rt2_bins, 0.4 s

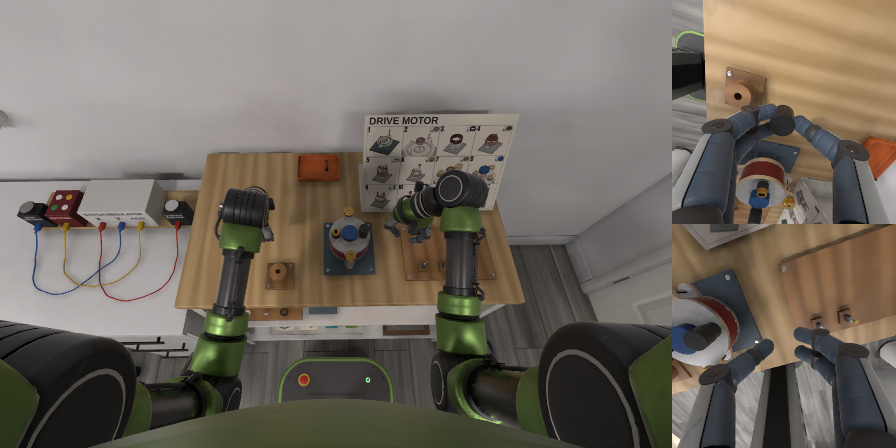R 460 -179 1014, 2 -3 -100, -19 -98 3, 22, tips 0 -20 146, 12 19 147, -12 19 147. L 480 184 1002, 0 0 -100, 98 18 0, 16, tips 0 17 144, 12 -15 146, -12 -16 146. Base. Head 0 62. Camera 97 0 1756, 47 0 -88, 0 -100 0

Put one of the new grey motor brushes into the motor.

0 106 87 93 123 132 155 211 128 128 128 128 128 128 128 128 128 128 128 128 128 128 128 253 128 128 128 128 128 128 128 128 128 128 128 128 128 128
